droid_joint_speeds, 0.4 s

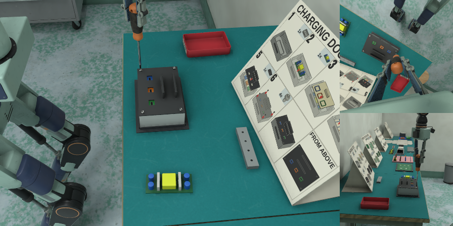R joints 1 6 9 117 -1 57 142, 411 49 240, 0 -1 -100, -73 69 -1, 31. Torso joints 355. Base. Camera 435 -707 687, 6 67 -74, 100 -8 0

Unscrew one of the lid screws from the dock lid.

[0.00, 0.04, 0.00, 0.03, -0.01, -0.07, 0.01, 1.00, 0.000, 0.000, 0.000, 0.000]
